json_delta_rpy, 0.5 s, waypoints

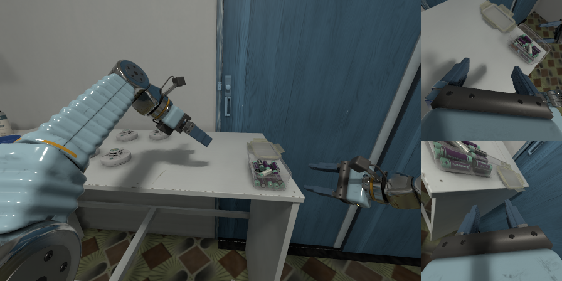R 482 -255 926, 74 55 -38, 61 -32 73, 56. L 508 87 1038, 45 -60 -66, -80 -60 0, 94. Camera 64 8 1197, 93 8 -37, 9 -100 0

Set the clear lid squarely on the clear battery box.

{"right": {"position": {"x": 89.0, "y": -10.4, "z": -0.6}, "rotation": {"roll": -9.5, "pitch": -19.6, "yaw": 5.9}, "grip": 0.49}, "left": {"position": {"x": 0.2, "y": 8.8, "z": 0.6}, "rotation": {"roll": 0.1, "pitch": 0.1, "yaw": 0.8}}}
